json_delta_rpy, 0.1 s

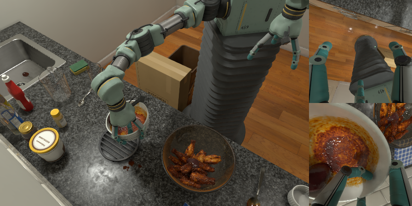R 515 -606 182, 14 20 -97, 99 2 14, 51, tips 0 21 118, 32 22 148, -34 24 148. L 377 -70 371, 0 0 -100, 0 -100 0, 142, tips 0 82 147, 71 -41 147, -71 -41 147. Camera 954 -560 885, -63 6 -77, 13 99 -3

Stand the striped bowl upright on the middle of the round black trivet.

{"right": {"position": {"x": -3.3, "y": -11.6, "z": -20.7}, "rotation": {"roll": -1.8, "pitch": -0.3, "yaw": 1.0}, "grip": 0.26}}
